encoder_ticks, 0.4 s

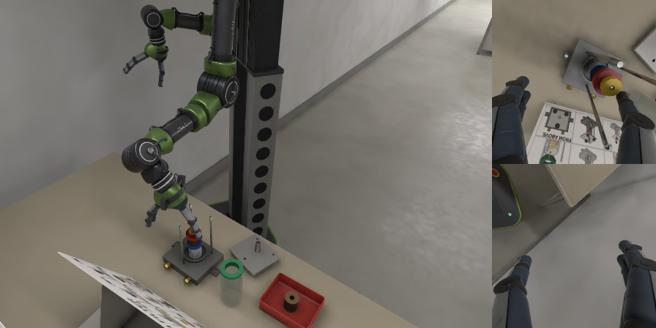R joints 0 -40 142 0 -111 0, 269 -220 273, 52 0 -85, 85 0 52, 126, tips 0 -75 146, 12 74 147, -12 74 147. L joints 37 0 88 -39 -96 -80, 330 499 131, 0 0 -100, -75 66 0, 126, tips 0 75 146, 12 -74 147, -12 -74 146. Torso joints 816. Base. Camera 442 1222 882, -33 -73 -59, -92 38 4
2047,1597,3660,2047,790,2047,126,0,-75,146,12,74,147,-12,74,147,2472,2051,3050,1602,958,1134,126,0,75,146,12,-74,147,-12,-74,146,816,0,0,2048

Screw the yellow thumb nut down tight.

2043,1597,3660,2047,790,2051,126,0,-75,146,12,74,147,-12,74,147,2478,2041,3061,1600,961,1129,126,0,74,146,12,-74,147,-12,-74,146,816,0,0,2048
